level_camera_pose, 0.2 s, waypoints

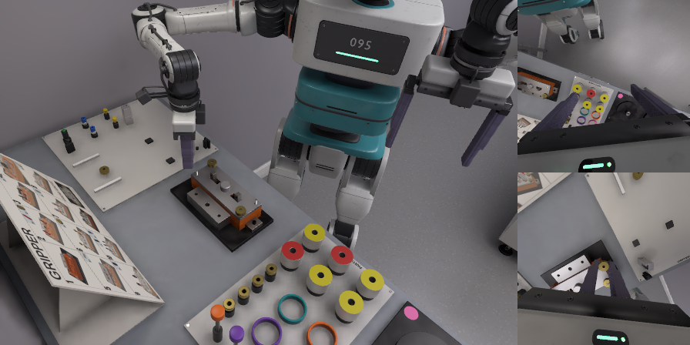R -126 659 692, -1 100 1, -10 -1 100, 23. L 349 439 526, 0 100 0, 96 0 -29, 128. Base. Camera 1613, 5 71 71, 100 -8 0
R468665423499600501490499600023 L587610382500600500596500471128 B500500500

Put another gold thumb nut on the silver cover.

R472666421500600500480500598000
